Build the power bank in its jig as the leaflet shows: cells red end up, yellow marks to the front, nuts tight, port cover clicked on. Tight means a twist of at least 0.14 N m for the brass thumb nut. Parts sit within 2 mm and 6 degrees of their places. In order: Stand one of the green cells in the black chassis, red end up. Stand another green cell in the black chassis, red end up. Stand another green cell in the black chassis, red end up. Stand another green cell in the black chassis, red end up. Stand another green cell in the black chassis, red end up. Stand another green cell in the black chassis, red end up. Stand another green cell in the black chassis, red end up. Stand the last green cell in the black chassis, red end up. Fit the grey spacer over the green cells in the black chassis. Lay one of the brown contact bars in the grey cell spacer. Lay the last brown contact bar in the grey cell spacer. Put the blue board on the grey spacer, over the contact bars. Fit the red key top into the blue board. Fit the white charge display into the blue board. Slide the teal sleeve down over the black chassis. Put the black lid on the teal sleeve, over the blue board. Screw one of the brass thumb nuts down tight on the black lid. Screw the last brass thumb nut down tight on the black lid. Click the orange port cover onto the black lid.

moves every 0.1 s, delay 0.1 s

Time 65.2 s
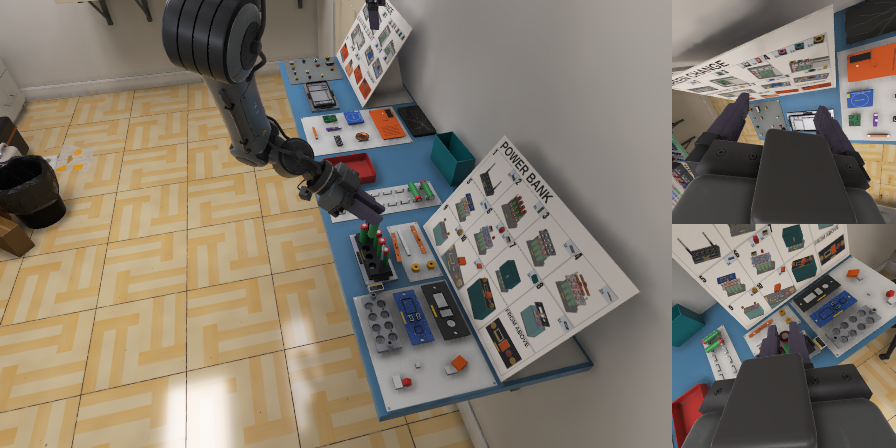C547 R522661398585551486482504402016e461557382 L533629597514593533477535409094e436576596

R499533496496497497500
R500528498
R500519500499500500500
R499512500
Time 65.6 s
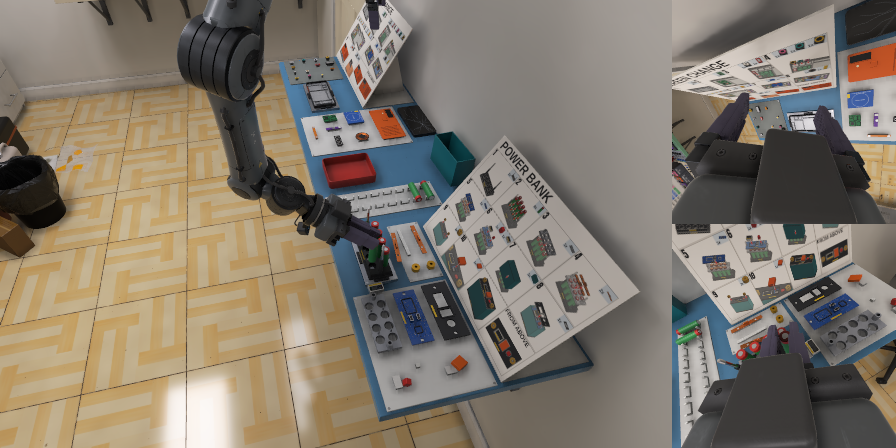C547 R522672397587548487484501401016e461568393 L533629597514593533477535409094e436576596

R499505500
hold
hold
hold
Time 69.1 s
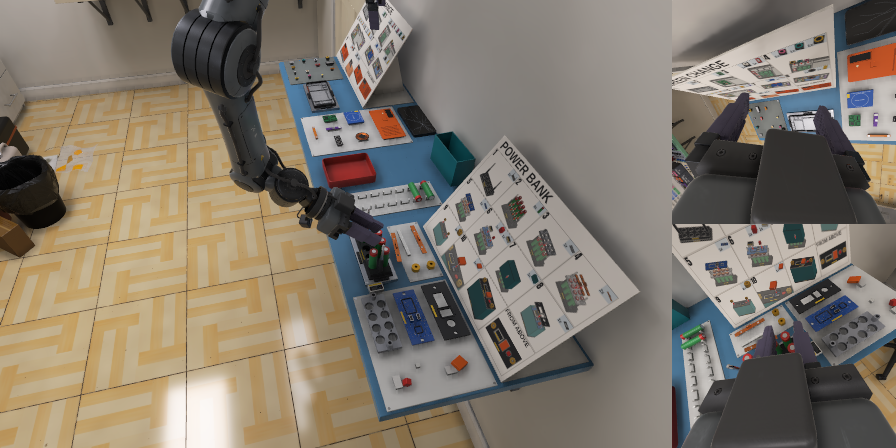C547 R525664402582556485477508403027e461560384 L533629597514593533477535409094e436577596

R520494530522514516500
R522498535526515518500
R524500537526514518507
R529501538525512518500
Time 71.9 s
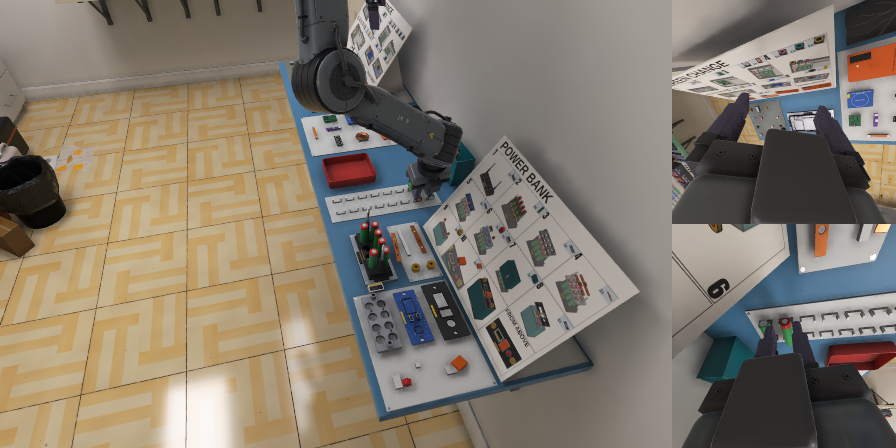C547 R556689453501595532403509478024e498581405 L533629597514593533477535409094e436576596

R501518500500500501500
R500514500
R501508500
hold
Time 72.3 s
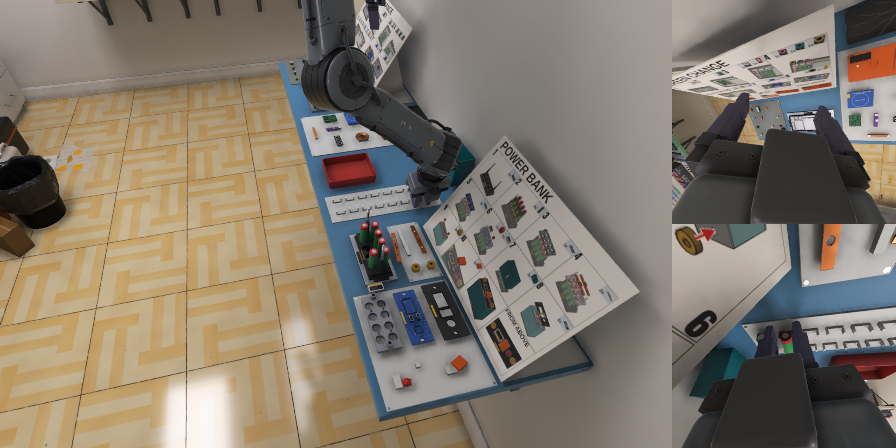C547 R556696453501595532403508478024e501583409 L533629597514593533477535409094e436576596

hold
R500500500500500500475
hold
hold
hold
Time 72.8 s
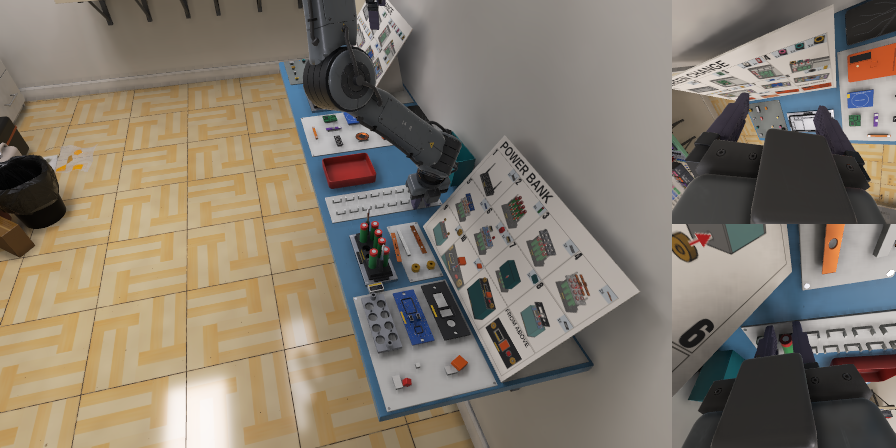C547 R556696453501595532403508478020e501583409 L533629597514593533477535409094e436576596

hold
hold
R500500500
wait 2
R500495500e499498494
R500489499500500499500e495497489
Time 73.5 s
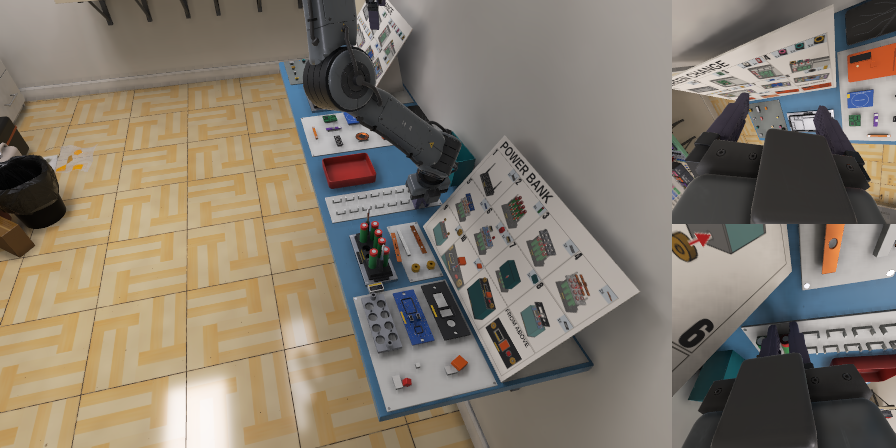C547 R556696453501595532403508478017e501582408 L533629597514593533477535409094e436576596

R499481497499496496500e488494483
R498473497497492492500e482489477
R497466496495487486500
R496461495494483481500
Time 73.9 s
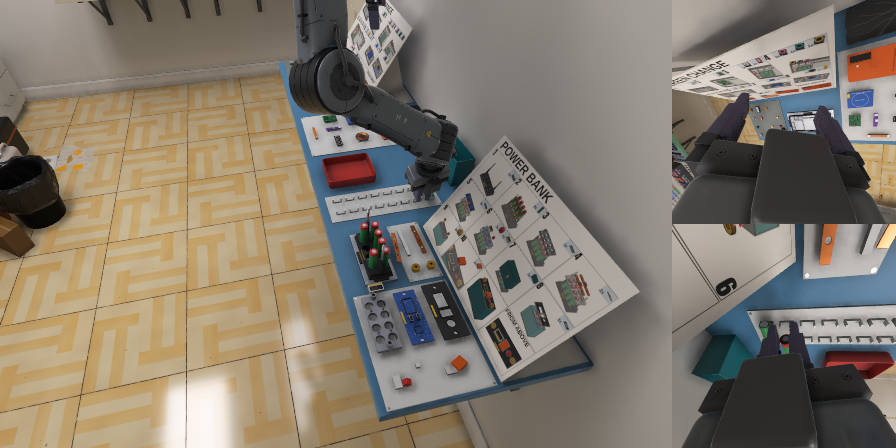C547 R556684452509595528408519466017e493578398 L533629597514593533477535409094e436576596

R495459494493480478500
R495458494493478477500
R493458492492477477500
R491460489491477476500
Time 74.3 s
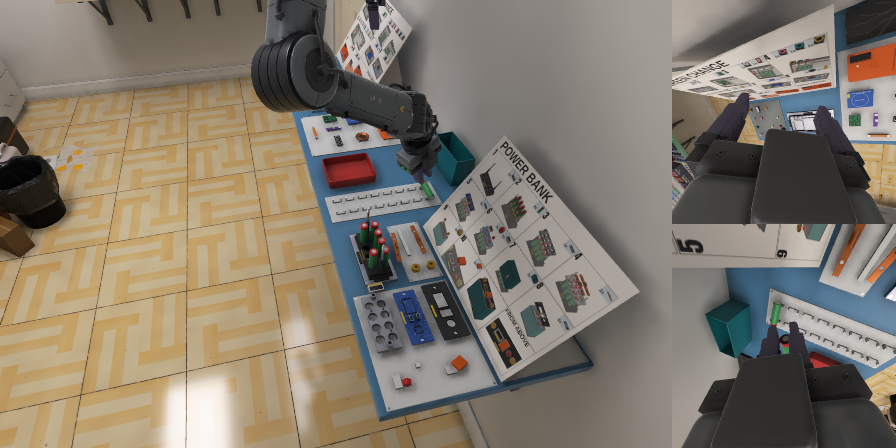C547 R553666449532591525434540436017e484564381 L533629597514593533477535409094e436576596

R489464484491476476500
R487469479491474476500e497460470
R484476474490474476500e499462475
R480483471491474476500
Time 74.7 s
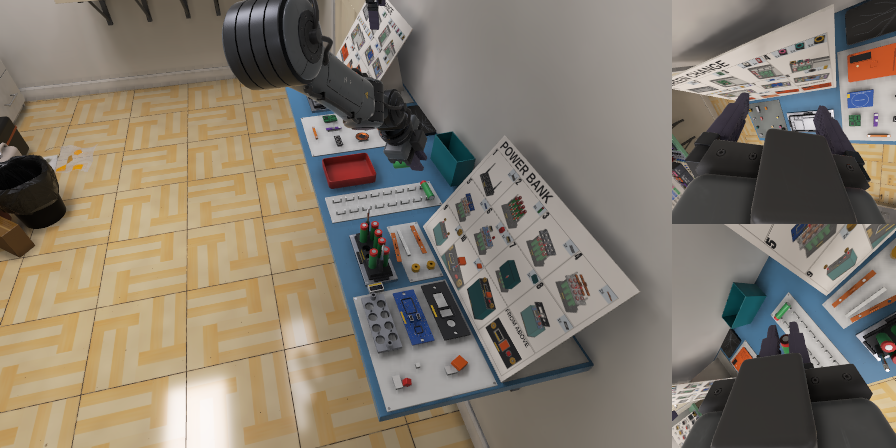C547 R546651439555578531486545412017e482547368 L533629597514593533477535409094e436576596

R477490470492475476500
R475495468493475477500
R472498469494476478500
R472500470495477478500
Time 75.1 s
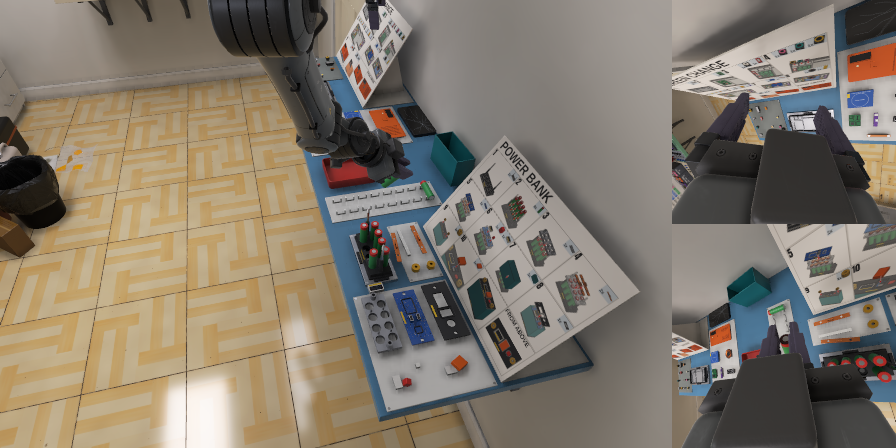C547 R536648427563563545528535411017e481537363 L533629597514593533477535409094e436576596

R471505472495478479500
R471510474496479479500
R475516478497481480500
R480523483496482482500
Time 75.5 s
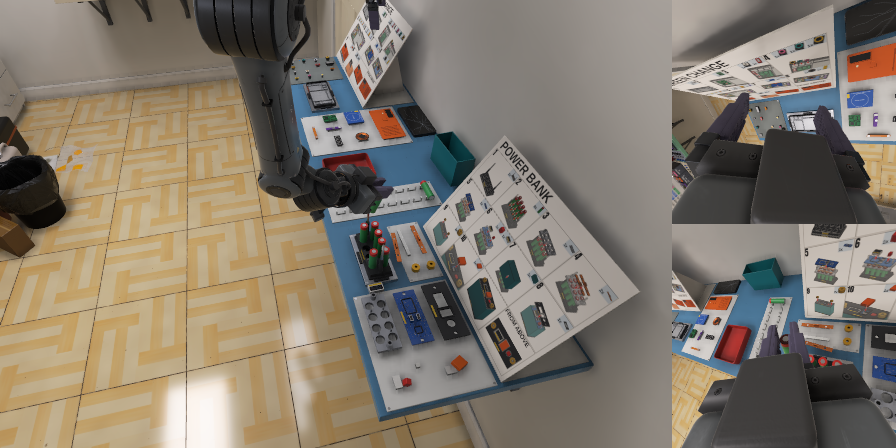C547 R522654415563544564566512426017e476542367 L533629597514593533477535409094e436576596

R486530489496485486500
R491533494497490490500
R495533498499495495500
R499529499
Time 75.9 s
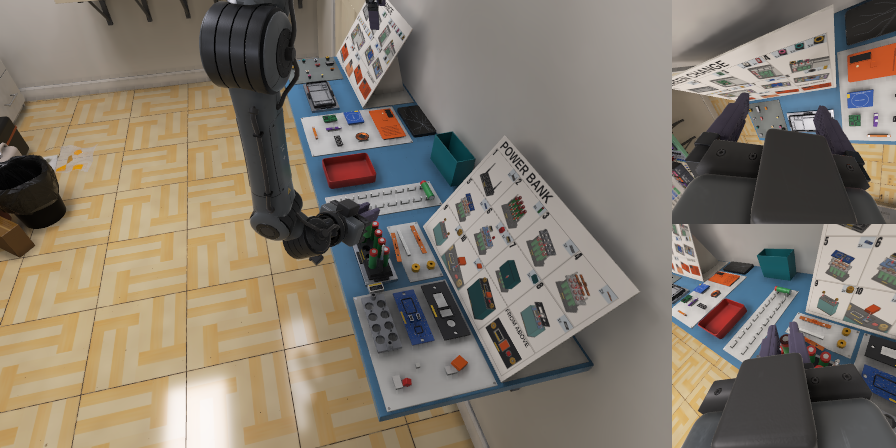C547 R519668413560538571576501435017e473559378 L533629597514593533477535409094e436576596

R501521499499500500500
R500514499
R499507500
hold
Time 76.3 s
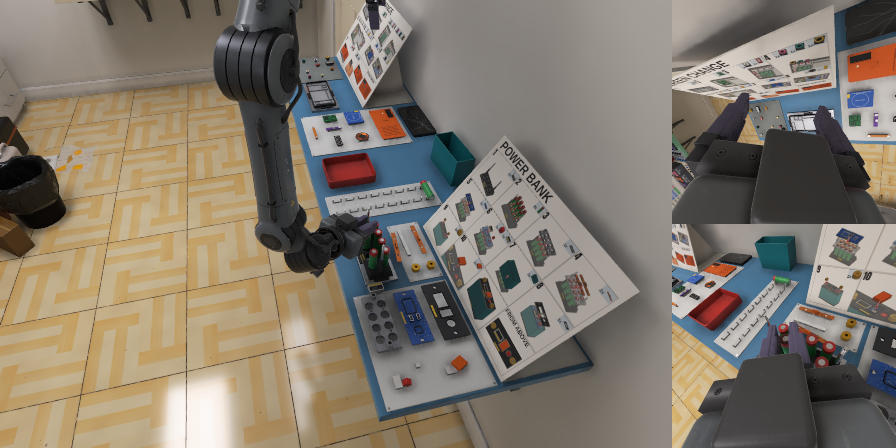C547 R519673413560538570576500435017e474565385 L533629597514593533477535409094e436576596

hold
R500500499
hold
hold
hold
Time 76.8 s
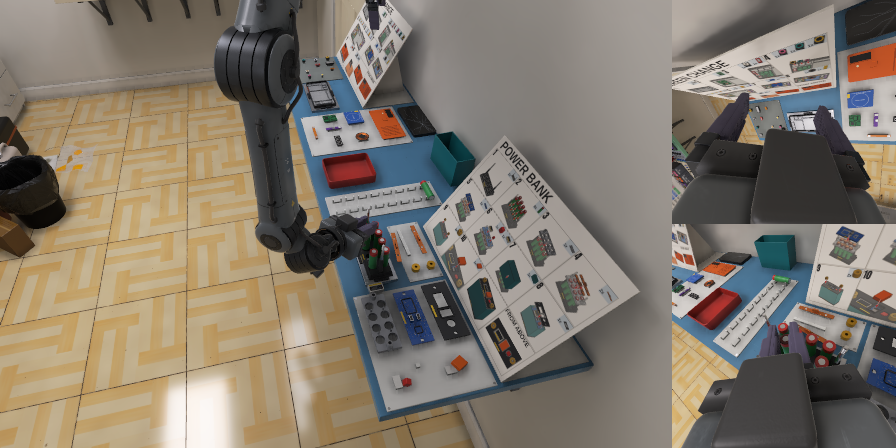C547 R519673412560539570576500435017e474565385 L533629597514593533477535409094e436576596

R500501500
R501502499501500501500
R502503500
R503503501
R501503502
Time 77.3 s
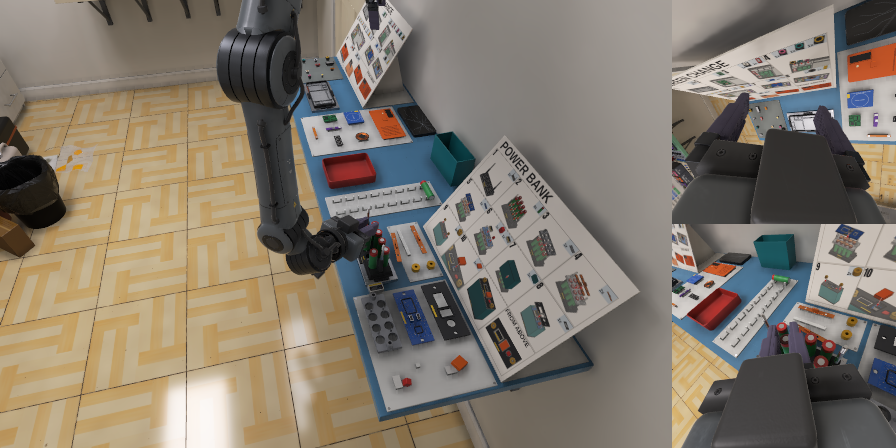C547 R520674413559538571576502435017e474567386 L533629597514593533477535409094e436576596

R500503500501500499500
R499503498502500497500
R499504498502500497500
R499504498502500497500
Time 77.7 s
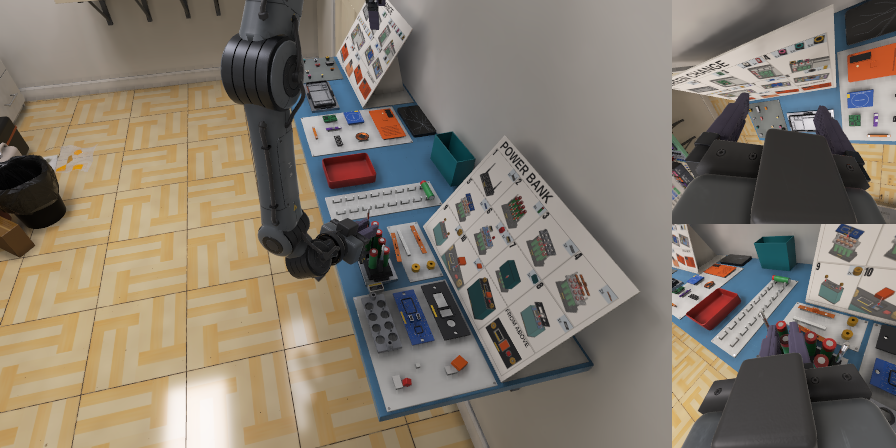C547 R519676412560534572576501435017e475571391 L533629597514593533477535409094e436576596

R498503498503500497500
hold
hold
hold
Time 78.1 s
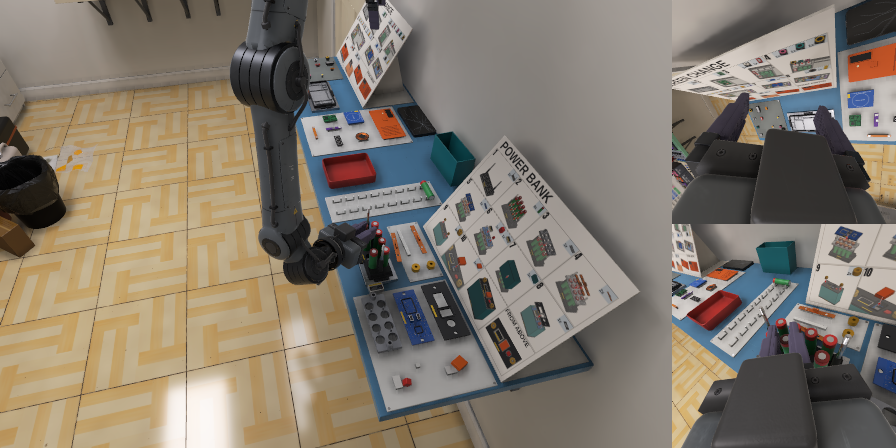C547 R519676412561532572576500435017e476574395 L533629597514593533477535409094e436576596

hold
R500500501500500500515
R500500500500500500506
hold
R500500500
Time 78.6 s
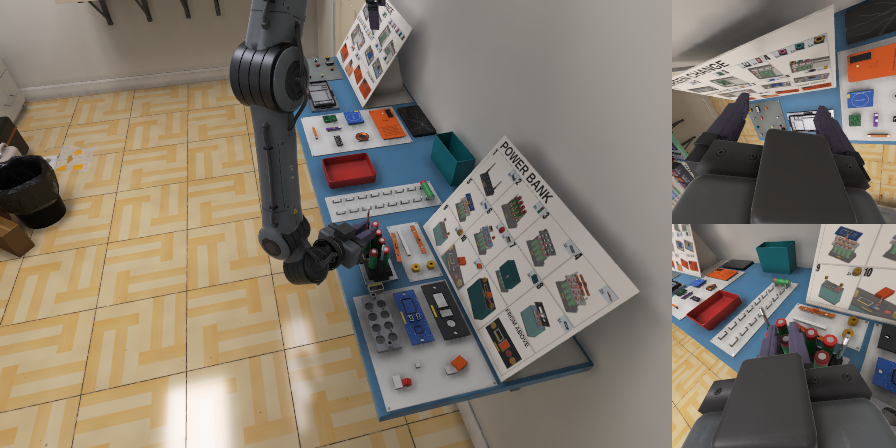C547 R519676412561532572576500435028e476574395 L533629597514593533477535409094e436576596

hold
hold
hold
R500496500
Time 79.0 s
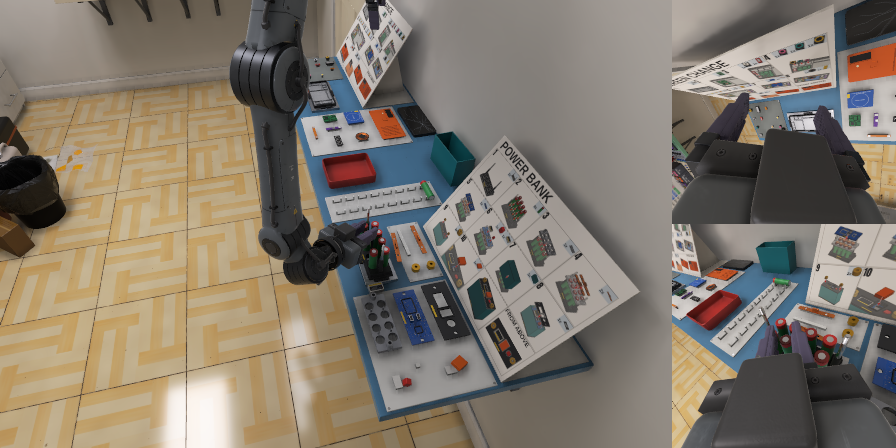C547 R519676412561532572576500435023e476574395 L533629597514593533477535409094e436576596

R500492500
R500485498
R500479500500500500505
R502477504498499501500
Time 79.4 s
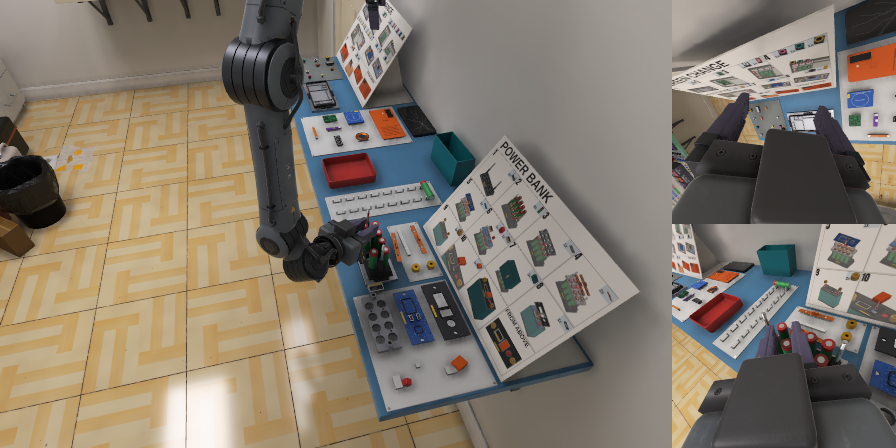C547 R519672412561532572576500435023e472567387 L533629597514593533477535409094e436576596

R506478510495497502500
R511484519492495504500e525467464
R514491528489493507497e537469468
R517498537488490510500
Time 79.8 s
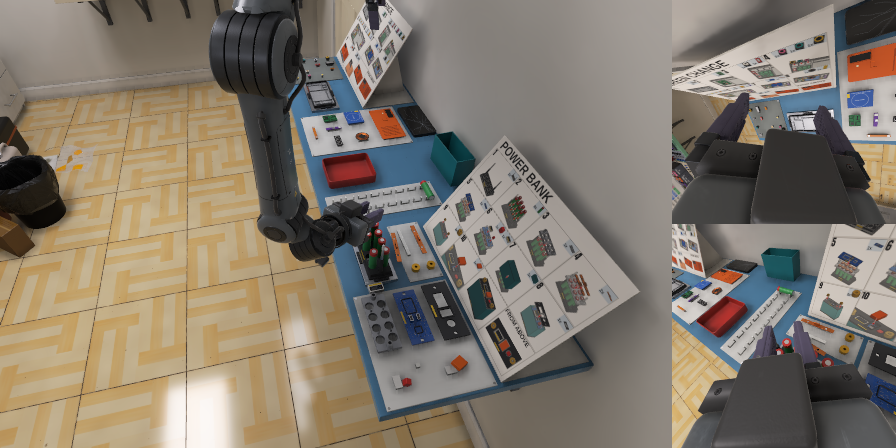C547 R523663420554544572581498441028e482553372 L533629597514593533477535409094e436576596

R518503542487487512500
R520505545483485511507
R521506544479483509500
R522506540475482507500
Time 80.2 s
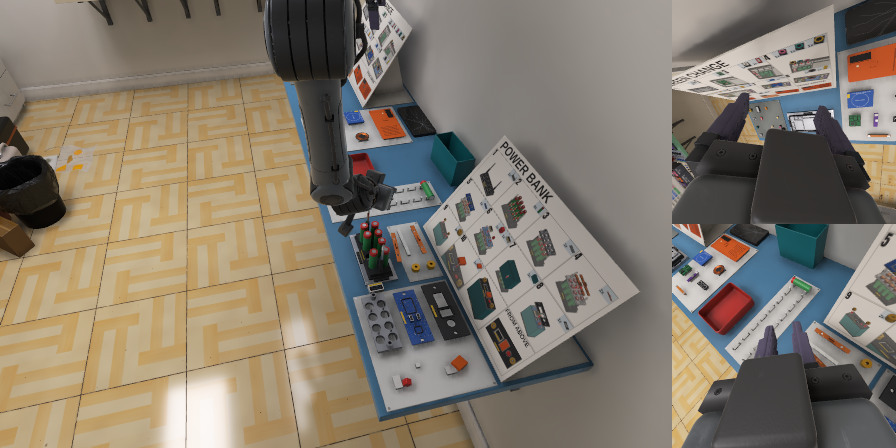C547 R530665437533566568590499456025e499546367 L533629597514593533477535409094e436576596

R523505536472483504500
R524505533470484501500
R525506531469485500500
R526506529468486500500
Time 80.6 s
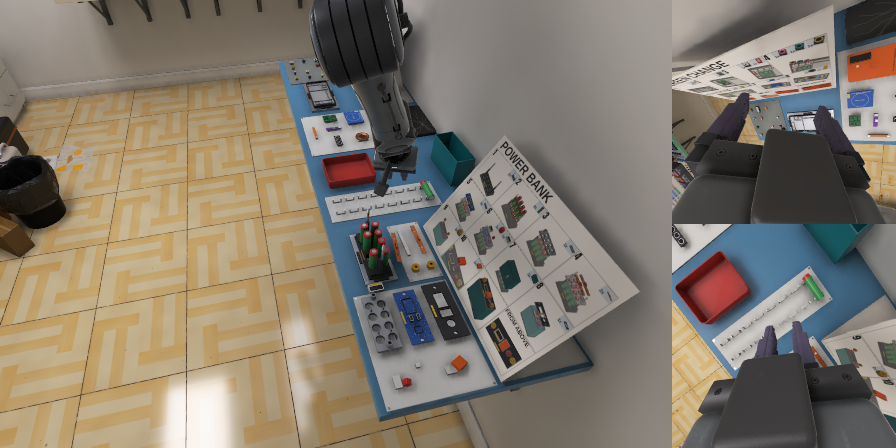C547 R540667452516590540598490482025e510554374 L533629597514593533477535409094e436576596

R528506528468488500500
R528509529468490500500
R528512529469492501500
R524519527471494502500
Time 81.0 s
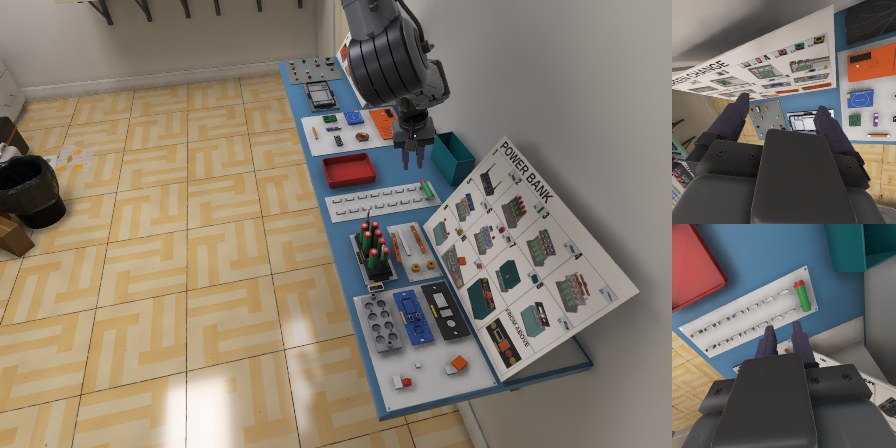C547 R551671464513599496599487506025e522573401 L533629597514593533477535409094e436576596

R519525524473494503500
R512528518477495504500
R508529513481496504500
R504523507487497503500
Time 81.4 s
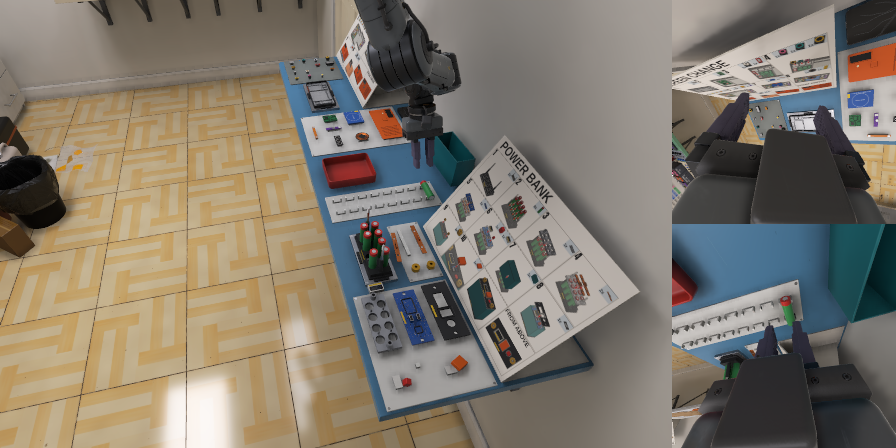C547 R559682472511591461598497519025e530581435 L533629598514593533477536409094e436576596

R502514504493498501500
R500507501
R500503501
hold
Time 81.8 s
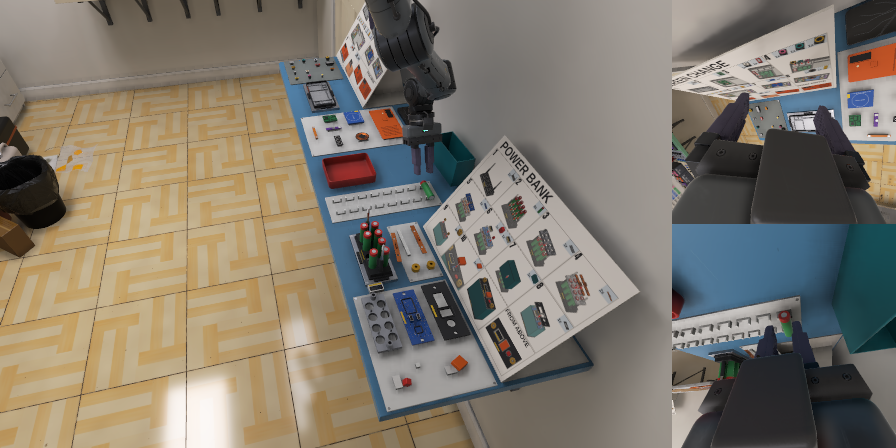C547 R560687474510587453598500521025e531580443 L533629597514593533477535409094e436576596

hold
hold
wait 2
R500505500
R500511500
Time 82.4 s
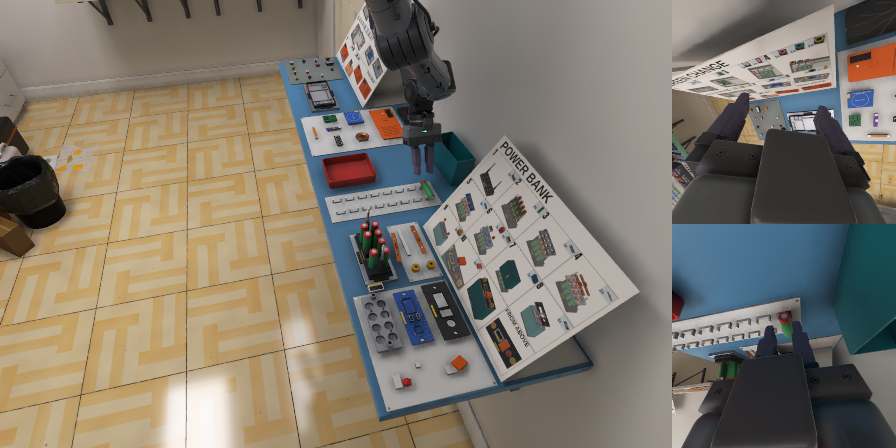C547 R560688474510588453598500521025e531580443 L533629597514593533477535409094e436576596

R501516500
R501519500500499500500
R501514500
R501507500
